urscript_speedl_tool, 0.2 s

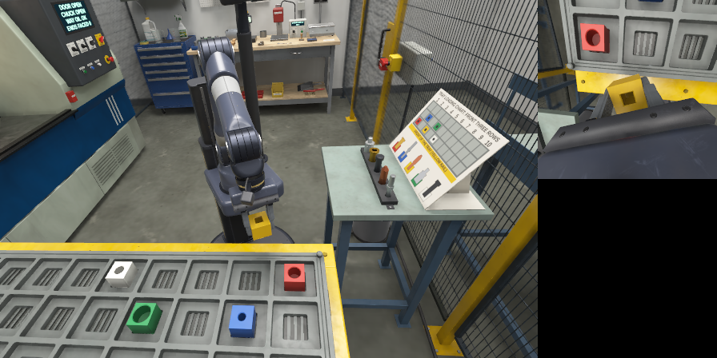R -62 513 466, 7 98 -19, -96 1 -29, 50. Base. Camera 678, -5 61 79, 100 8 0

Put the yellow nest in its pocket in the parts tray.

speedl(in_tool([0.044, 0.226, 0.039, -0.09, 0.00, 0.60]), a=5)
rq_move(162)
set_base([0.000, 0.000, 0.00])
